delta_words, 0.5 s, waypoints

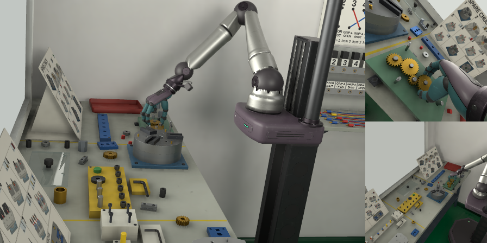R -45 590 1851, -1 100 1, -88 0 -47, 45, tips 16 17 125, 24 76 125, 6 77 124, -10 43 56, -22 42 51. Base. Camera 631, 3 30 95, 99 -11 0

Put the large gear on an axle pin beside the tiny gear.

R down 5 close 15t501517497i499493499m500492498r500500500l501499501
